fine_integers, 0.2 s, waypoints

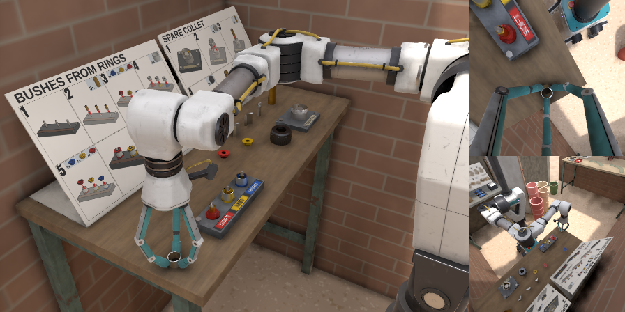R 413 258 15, 0 0 -100, -57 82 0, 21, tips 0 -17 199, 14 9 200, -15 9 200. Base. Camera 15 610 573, 50 -68 -54, -80 -60 0
41295,25817,1496,9445,-29952,42,2148,0,-1721,19883,1383,934,19998,-1531,852,20011,0,0,0

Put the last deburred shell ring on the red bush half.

41335,25850,2115,9445,-29954,39,658,0,-1451,19802,675,750,19798,-772,600,19795,-5,7,1
